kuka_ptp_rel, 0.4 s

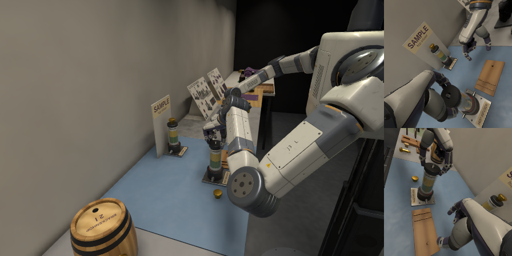R joints 63 63 -91 107 89 -34 -12, 470 -204 133, -13 12 -98, 64 77 1, 41, tips 15 8 125, 15 85 126, 6 43 74, -10 40 66, -21 39 60. L joints 39 22 -62 118 23 -85 42, 456 -17 183, 0 0 -100, -87 49 0, 52, tips 15 -13 124, 24 -80 125, 6 -80 125, -11 -42 56, -22 -42 51. Torso joints 874. Base. Camera 283 722 608, 32 -85 -42, -94 -34 -4

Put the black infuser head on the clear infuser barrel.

R: PTP_REL {A1 -0.01, A2 0.02, A3 0.01, A4 -0.01, A5 0.04, A6 0.01, A7 -0.05}
R: GRIP(40.6)
L: PTP_REL {A1 -0.34, A2 -0.04, A3 -0.28, A4 -0.23, A5 -0.46, A6 0.39, A7 0.07}
L: GRIP(37.1)
